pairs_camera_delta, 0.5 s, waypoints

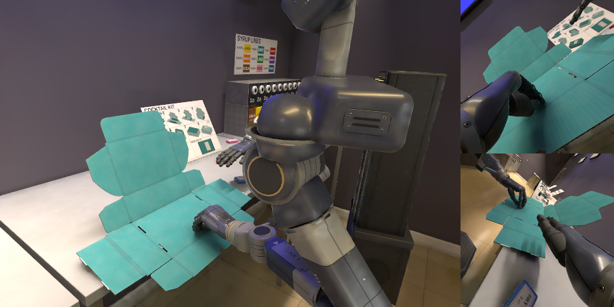R 29 74 1136, -25 97 3, -56 -12 -82, 29, tips 55 104 74, 27 143 97, 4 154 102, -18 145 97, -40 122 85. L -74 220 866, -52 51 69, 48 84 -25, 0, tips 12 -51 121, 21 -46 124, 3 -52 126, -12 -51 122, -28 -53 110. Base. Camera 1368, 4 -95 -31

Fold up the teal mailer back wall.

R: position x=-44 y=+15 z=+38 rotation rx=-2.3 ry=-1.4 rz=+1.4 grip=+1 index index_x=+1 index_y=+1 index_z=-1 middle middle_x=+0 middle_y=+0 middle_z=+0 ring ring_x=+0 ring_y=+0 ring_z=+0 | L: position x=-2 y=-5 z=+0 rotation rx=-0.1 ry=+0.2 rz=-0.2 thumb thumb_x=+5 thumb_y=-10 thumb_z=-4 index index_x=-1 index_y=+8 index_z=-3 middle middle_x=+2 middle_y=+10 middle_z=-3 ring ring_x=+0 ring_y=+4 ring_z=+0 little little_x=+0 little_y=+4 little_z=+0 | base forward=+0 left=+0 turn_left=+0.0
